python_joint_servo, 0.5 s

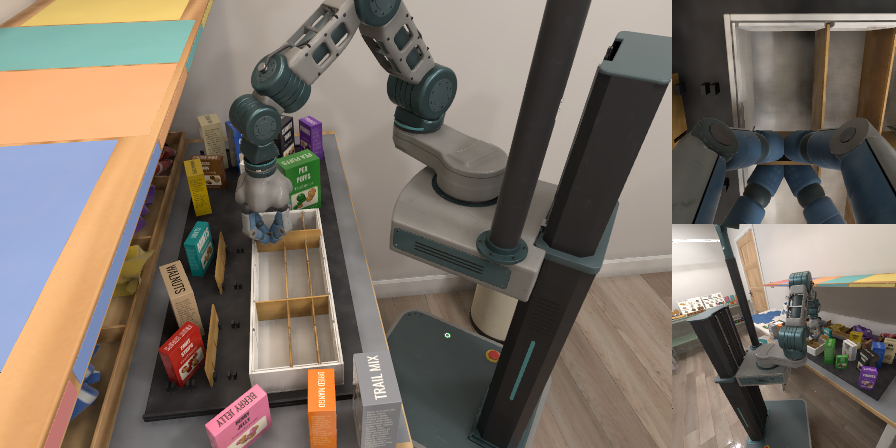R joints 21 -90 30 103 3 48 -107, 368 302 82, 3 -3 -100, -99 10 -3, 4, tips 0 -12 156, 12 0 156, 0 11 156, -11 0 156. Torso joints 591. Base. Camera -158 868 704, 42 -66 -62, -85 -53 -1
arm.servo_j([0.367, -1.572, 0.527, 1.790, 0.054, 0.842, -1.873])
arm.gripper.move(0.004)
arm.move_thumb(0.000, -0.012, 0.156)
arm.move_index(0.012, 0.000, 0.156)
arm.move_middle(0.000, 0.011, 0.156)
arm.move_ring(-0.011, 0.000, 0.156)
torso.move(0.591)
base.move(0.000, 0.000, 0.000)

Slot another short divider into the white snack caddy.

arm.servo_j([0.364, -1.568, 0.573, 1.800, 0.050, 0.786, -1.869])
arm.gripper.move(0.000)
arm.move_thumb(0.000, -0.009, 0.155)
arm.move_index(0.007, -0.001, 0.153)
arm.move_middle(0.000, 0.007, 0.154)
arm.move_ring(-0.007, -0.001, 0.154)
